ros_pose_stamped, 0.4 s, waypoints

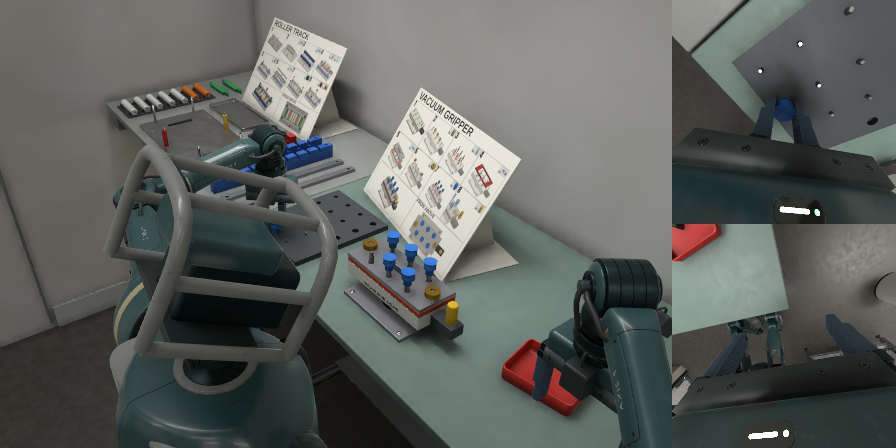R 375 -282 200, 0 0 -100, 0 -100 0, 110. L 413 546 36, 1 -1 -100, 71 -70 1, 24. Base. Camera -160 -534 821, 48 69 -54, 82 -57 -1
right_pose: {position: {x: 0.3755, y: -0.2822, z: 0.1997}, orientation: {x: -1.000, y: 0.000, z: 0.000, w: 0.000}}
right_gripper: {position: 0.1100}
left_pose: {position: {x: 0.4125, y: 0.5463, z: 0.0360}, orientation: {x: 0.923, y: 0.386, z: 0.002, w: 0.003}}
left_gripper: {position: 0.0242}
base: {forward: 0.0000, left: 0.0000, turn_left: 0.000}

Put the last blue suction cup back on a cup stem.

left_pose: {position: {x: 0.4125, y: 0.5463, z: 0.0450}, orientation: {x: 0.924, y: 0.383, z: 0.003, w: 0.003}}
left_gripper: {position: 0.0136}
base: {forward: -0.0004, left: 0.0003, turn_left: 0.000}
